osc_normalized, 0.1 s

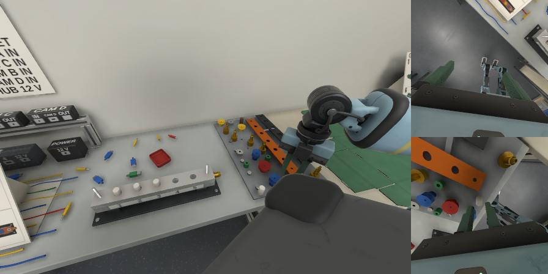R 254 -435 65, -2 12 -99, -97 -25 -1, 27. L 399 290 292, 0 0 -100, 0 -100 0, 110. Base. Head -40 40. Camera 190 -54 441, 59 -49 -64, -64 -77 0

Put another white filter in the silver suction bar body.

[0.000, 0.001, -0.051, 0.000, 0.000, 0.000, 0.51, 0.000, 0.000, 0.000, 0.000, 0.000, 0.000, -1.00, 0.000, 0.000, 0.000, 0.000, 0.000]
